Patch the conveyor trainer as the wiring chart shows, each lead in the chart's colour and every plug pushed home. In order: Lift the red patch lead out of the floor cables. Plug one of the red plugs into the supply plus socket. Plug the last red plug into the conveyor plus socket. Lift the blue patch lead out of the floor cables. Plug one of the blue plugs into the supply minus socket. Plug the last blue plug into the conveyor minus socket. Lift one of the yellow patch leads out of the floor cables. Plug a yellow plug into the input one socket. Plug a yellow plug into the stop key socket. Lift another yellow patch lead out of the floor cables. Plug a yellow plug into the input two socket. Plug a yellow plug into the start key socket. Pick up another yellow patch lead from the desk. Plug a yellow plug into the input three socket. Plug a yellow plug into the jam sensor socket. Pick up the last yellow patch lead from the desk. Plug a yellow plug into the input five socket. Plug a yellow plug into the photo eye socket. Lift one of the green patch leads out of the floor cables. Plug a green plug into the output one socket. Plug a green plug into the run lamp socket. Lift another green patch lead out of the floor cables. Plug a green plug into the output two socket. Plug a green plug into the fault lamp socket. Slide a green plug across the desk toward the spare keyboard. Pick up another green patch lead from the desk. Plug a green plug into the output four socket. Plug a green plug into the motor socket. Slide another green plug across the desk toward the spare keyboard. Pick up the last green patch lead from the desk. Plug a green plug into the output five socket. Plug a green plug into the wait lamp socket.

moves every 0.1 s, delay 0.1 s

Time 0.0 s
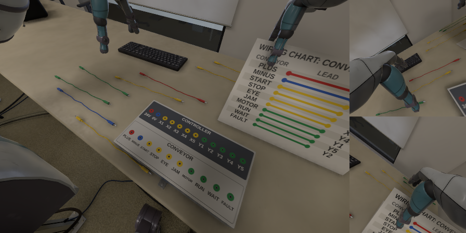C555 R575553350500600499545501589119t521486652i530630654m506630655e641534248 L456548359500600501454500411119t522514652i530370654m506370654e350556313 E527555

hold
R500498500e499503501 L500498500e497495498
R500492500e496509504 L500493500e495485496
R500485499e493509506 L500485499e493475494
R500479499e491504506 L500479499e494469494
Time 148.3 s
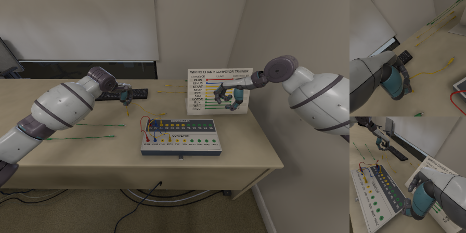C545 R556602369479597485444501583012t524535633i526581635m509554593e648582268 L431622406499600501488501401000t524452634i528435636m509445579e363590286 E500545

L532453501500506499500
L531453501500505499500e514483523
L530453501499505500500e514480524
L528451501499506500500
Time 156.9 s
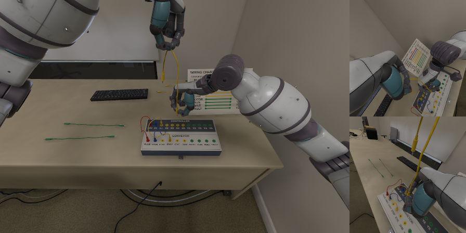C545 R500595351470593481444499583000t524543632i527569635m509554587e624594291 L494533354500600500441500419000t524452634i528435636m509445579e386545318 E500545

Rm500500496
R500499500
R501496499m500500496 L498501501
R503493499501499500500 L496502501499500499500
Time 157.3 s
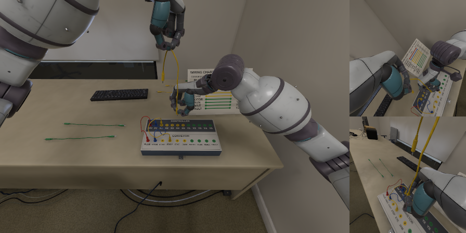C545 R500595351470593481444499583000t524543633i527569635m509554583e624594291 L494533354500600500441500419000t524452634i528435636m509445579e386545318 E500545

R507486498501498501500 L492505501498500498500
R510479497500497501500m500501498 L489507501497500496500
R513470495500497500500 L487511501497499495500
R515463494501496500500 L488513501496499494500
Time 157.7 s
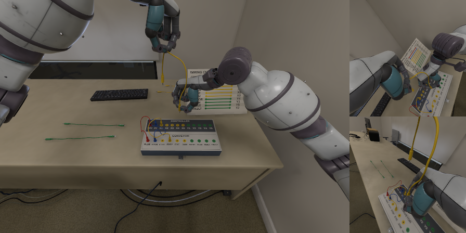C545 R504586349470593481441498581000t524543633i527569635m509555579e626589291 L491536355505600497441500419000t524452634i528435636m509445579e381549315 E500545

R516457494501496500500e511475505 L489518501495500494500
R515452495501496501500 L493520500494500493500
R511450496500496500500 L496523500494500492500
R506449496500497500500 L500525499494500491500
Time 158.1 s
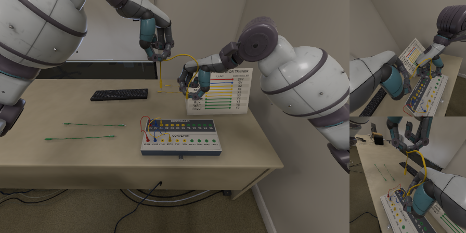C545 R510569347470594481437496578000t524543633i527569635m509555579e630582292 L488543355513599490441500419000t524452634i528435636m509445579e377556312 E500545

R499448497500498500500 L504527498494500492500
R494448499 L508525497495500493500
R491452500 L512522497495500494500
R490457500 L514519497496499494500
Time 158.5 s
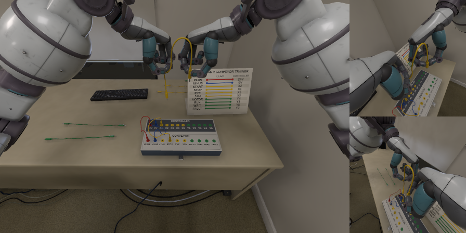C545 R509546346471594481436496576000t524543633i527569635m509555579e625568303 L491554353525595481441499419000t524452634i528435636m509445579e375569307 E500545

R490465500 L512515497497499495500
R492472500 L510512497498500496500
R495481500 L507508498
R497489500 L504505499499500499500
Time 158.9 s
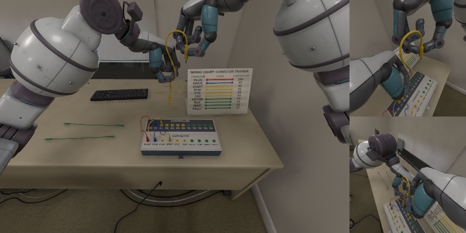C545 R505533346471594481435496576000t524543633i527569635m509555579e620560309 L496559352530593478441500419000t524452634i528435636m509445579e376574306 E500545

R499495500 L502502499
hold
hold
hold
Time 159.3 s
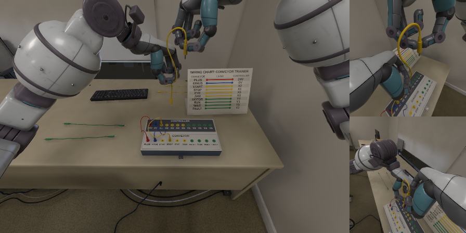C545 R505532346471594481435496576000t524543633i527569635m509555579e619559309 L496560352530593478442499419000t524452634i528435636m509445579e376574306 E500545

hold
hold
hold
hold
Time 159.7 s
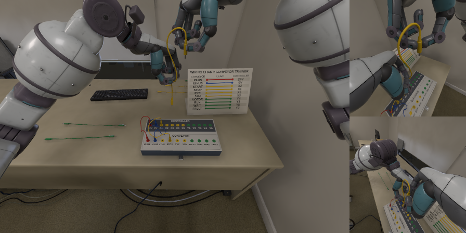C545 R505532346471594481435496576000t524543633i527569635m509555579e619559309 L496560352530593478442499419000t524452634i528435636m509445579e376574306 E500545

hold
Lt500498498i500500499m500500503
Lt500506499i499491500m500501508
Lt500512501i498485500m500501509
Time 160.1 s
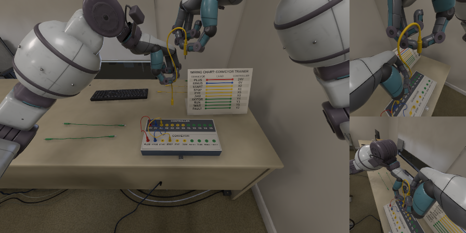C545 R505532346471594481435496576000t524543633i527569635m509555579e619559309 L496560352530593478442499419000t524452633i528433635m509445582e376574306 E500545

Lt500513501i498486500m500500508
Lt500508500m500500507
hold
hold
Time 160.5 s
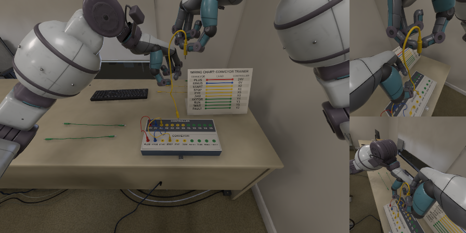C545 R505532346471594481435496576000t524543633i527569635m509555579e619559309 L496560352530593478442499419011t524464634i526419635m509446592e376574306 E500545

hold
hold
L500502500
L500507500
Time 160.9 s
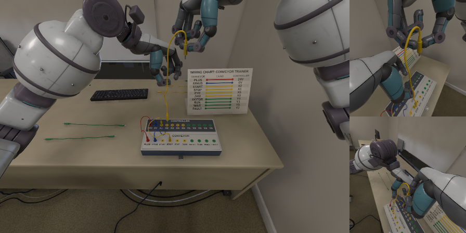C545 R505532346471594481435496576000t524543633i527569635m509555579e619559309 L496560352530593478442499419012t524465633i526419635m509446593e376574306 E500545

L499513499
L497522499
L496530499
L496538498
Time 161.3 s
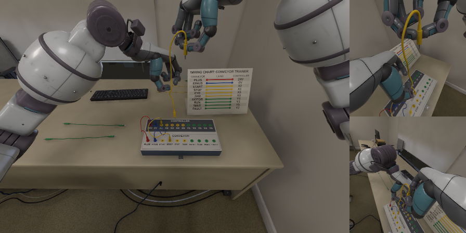C545 R505532346471594481435496576000t524543633i527569635m509555579e619560309 L495568351530593477441499419012t524465633i526419635m509446593e374579302 E500545

L495541497501500500500e488519480
L495543497e488518479
L495542498e489518480
L497538498
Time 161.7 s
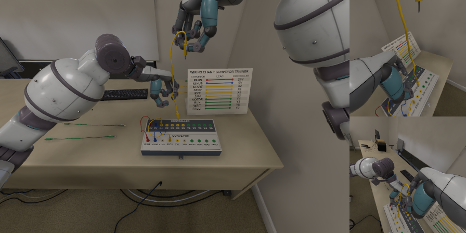C545 R505532346471594481435496576000t524543633i527569635m509555579e619560309 L494586350530593478441500419012t524465633i526419635m509446593e369587294 E500545

L497531498
L497522499
L498514499
L500507500
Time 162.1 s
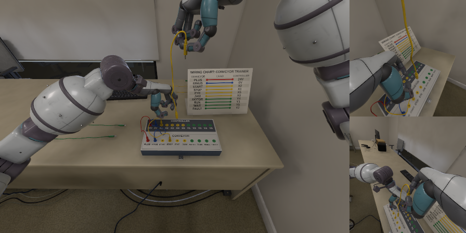C545 R505532346471594481435496576000t524543633i527569635m509555579e619559309 L493596350530593478441500419012t524465633i526419635m509446593e368592290 E500545

L500502500
hold
hold
hold
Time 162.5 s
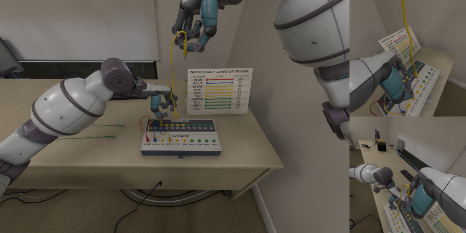C545 R505532346471594481435496576000t524543633i527569635m509555579e619559309 L492596350530593478441500419012t524465633i526419635m509446593e367592289 E500545

hold
hold
hold
hold
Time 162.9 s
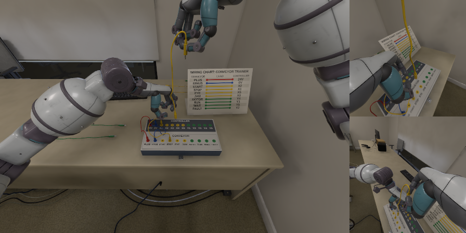C545 R505532346471594481435496576000t524543633i527569635m509555579e619559309 L492596350530593478441500419012t524465633i526419635m509446593e368592289 E500545

hold
hold
hold
L502500499501500499500
L504500498
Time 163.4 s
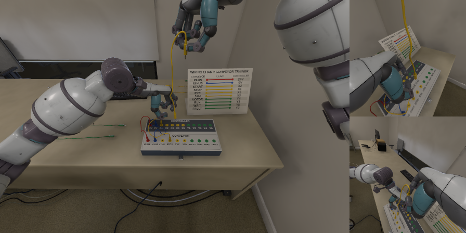C545 R505532346471594481435496576000t524543633i527569635m509555579e619559309 L493596350530593478441500419012t524465633i526419635m509446593e368592289 E500545

L507500496501500497500
L510500494501500496500
L512500493502500496500
L512500494502500496500
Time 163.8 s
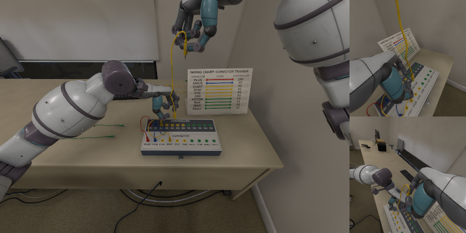C545 R505532346471594481435496576000t524543633i527569635m509555579e619559309 L496596348534592480441504419012t524465633i526419635m509446593e368594288 E500545

L509500496
L505501497501500498500
L502500499
hold
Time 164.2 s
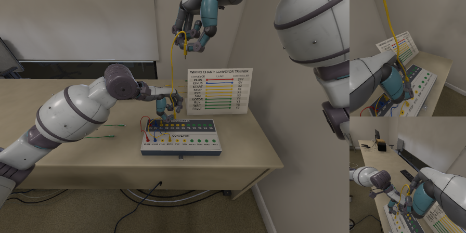C545 R505532346471594481435496576000t524543633i527569635m509555579e619559309 L499596346537591481442507419012t524465633i526419635m509446593e369596288 E500545

hold
L500500500
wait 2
L499500500t500496500i500503500
L498500500t500495500i501505500
Lt500495500
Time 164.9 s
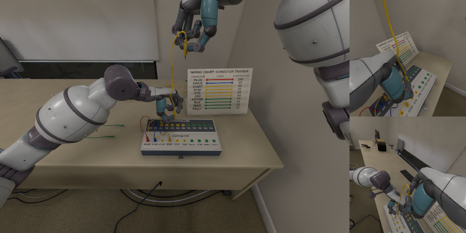C545 R505532346471594481435496576000t524543633i527569635m509555579e619559309 L499596346538591482442508419009t524463633i526421635m509446593e369596288 E500545

Li501505500
Li500505500
Lt500498500i500505500
Lt499497500i500505500
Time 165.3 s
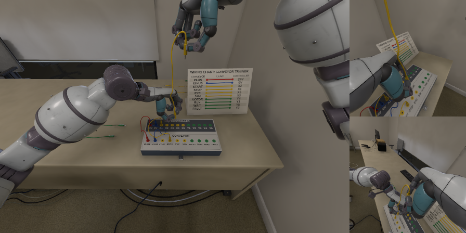C545 R505532346471594481435496576000t524543633i527569635m509555579e619559309 L499596346538591482442508419002t524459634i527427635m509446593e369596287 E500545

Lt500496500i501505500
Lt500499499i500501499
Lt501494496i501505496m500500497
Lt502490494i502509494m500501496
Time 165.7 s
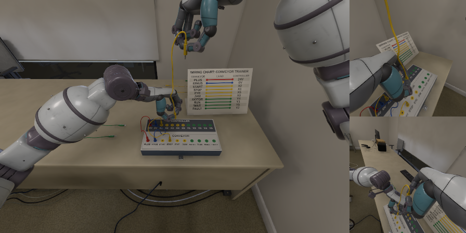C545 R505532346471594481435496576000t524543633i527569635m509555579e619559309 L499596346538591482442508419000t524458634i527430635m509446593e369596287 E500545

Lt502489494i502510494m500500496
Lt501489495i502511495m500500496
Lm500500496
Lm500500496
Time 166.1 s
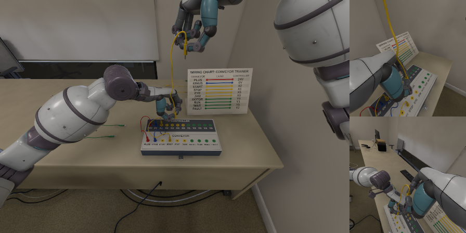C545 R505532346471594481435496576000t524543633i527569635m509555579e619559309 L499596346538591482442508419000t524456632i527430635m509446586e369596287 E500545

Lt502489495m500500496
R500501500t502513494i503486492 L499501501t503487494i503513493m500500496
R501505500t502516492i503484490 L496503503500502501500t503484492i503516491m500500496
R504512500t503517492i504483490 L491507505500503502500t503483491i502516490m500499497
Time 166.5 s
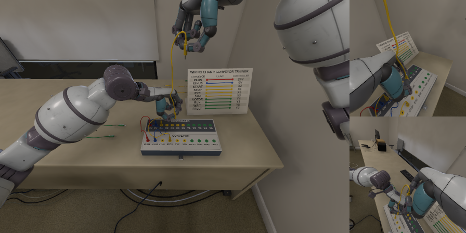C545 R505532346471594481435496576000t524543633i527569635m509555579e619560309 L499596346538591482441508419000t524456633i530431635m509446582e369596287 E500545

R507523501499501500500t503518491 L484514509500505503500t503482491i501517490m500499498
R511534501i503482489 L479521512501506503500m500499498
R514544500499502500500 L477531513501507504500
R515549501499502500500e523527472 L479539512501506504500
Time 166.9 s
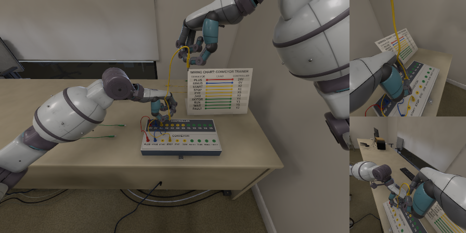C545 R509546347471594480437497577000t524543633i528568635m509555579e625568302 L490605351531593480434506425000t523456633i527431635m509445578e365596284 E500545

R516552500499502500500 L486546508501504503500
R517553501499502500500 L493549504
R517554500499502500500 L497548500e499514486
R516553501499502500500 L499542500500500500500e500511489
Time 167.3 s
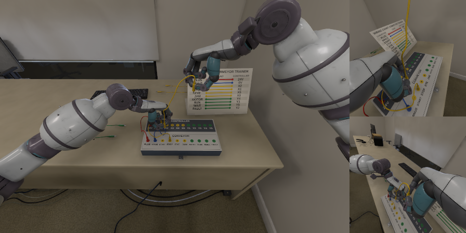C545 R516568347470593480439498579000t524543633i528568635m509555579e634579289 L486625354528594479431505428000t523456633i527431635m509445578e364601278 E500545

R516553500499502500500 L500532500t504483492i503516490
R516553501499503500500 L500523499t503487494i502512493m500499499
R516552501 L499514499t503492496i501509495
R516549501499502500500 L499508498t502491496
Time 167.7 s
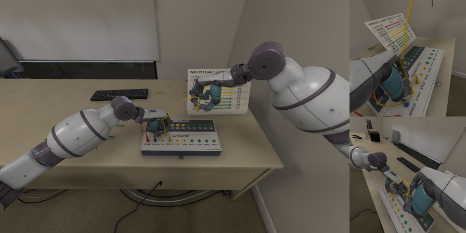C545 R522590347469593479442499581000t524543633i528568635m509555579e640588276 L486635353528594479431505428000t524456633i527431635m509444577e364604275 E500545

R513542500499502500500 L498504496i502509496
R510532500 L496501494t501491496m500500501
R506519500500501499500 L495500493
R503509500 L495499493
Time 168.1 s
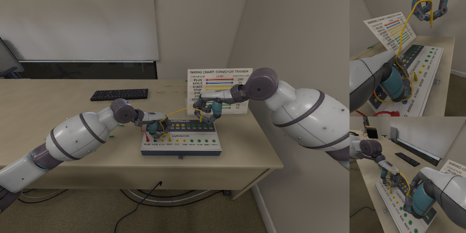C545 R526603347468592479443500582000t524543633i528568635m509555579e643591269 L485636352528594479431505428000t524456633i528431636m509444578e363604274 E500545

R501503500 L496500493
R500501500 L496500494
L497500496
L498500498
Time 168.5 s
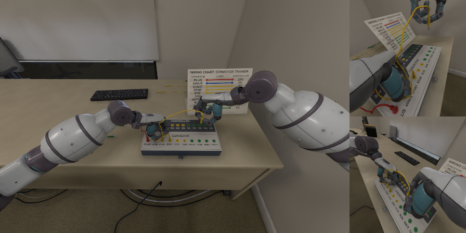C545 R527605347469593479444500583000t524543633i528568635m509555579e643592268 L483636349528594479431505427000t523456633i528431636m509444578e361604272 E500545

L499500499
hold
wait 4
L499500499498500499500
L499502499
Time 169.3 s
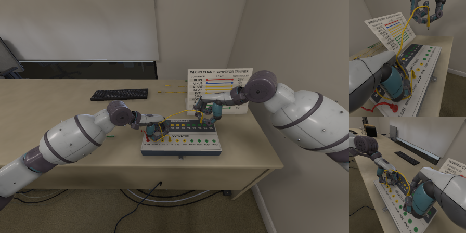C545 R527605347469593479444500583000t524543633i528568635m509555579e643592268 L483636348529593478431504427000t523456633i528431636m509444578e361603271 E500545

L499505499
L500506500
L500506500
L500506500
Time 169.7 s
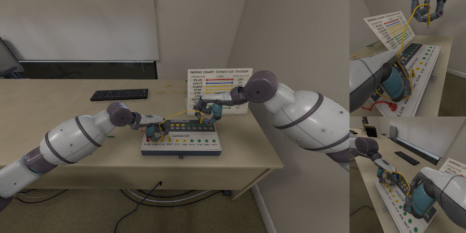C545 R527605347469593479444500583000t524543633i528568635m509555579e643592268 L483638348529593477431504427000t523456633i528431636m509444578e361604271 E500545

L500507500t502490496i501510495
L500508500t502488495i502512494
L500509499t502486494i502513493
L500508499t503484493i503515492
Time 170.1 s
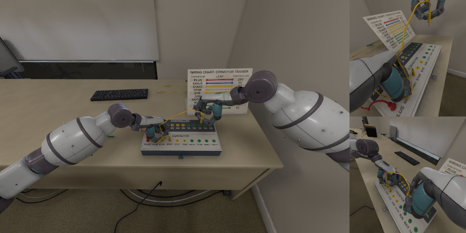C545 R527605347469593479444500583000t524543633i528568635m509555579e643592268 L483640349529593478431504427000t524456633i528431636m509444578e361605270 E500545

L500510499t503483491i503516490
L500512499t503481490i504518489
R500501501 L500513499
L500512499
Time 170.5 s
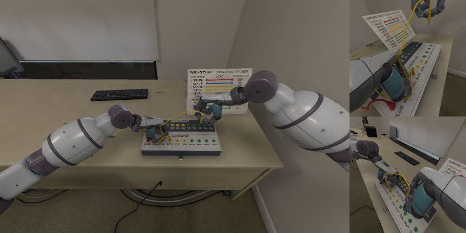C545 R527605347469593479444500583000t524543633i528568635m509555579e643592268 L483641349529593478431504427000t524456633i527431635m509444578e361605270 E500545

L500501500
hold
hold
hold
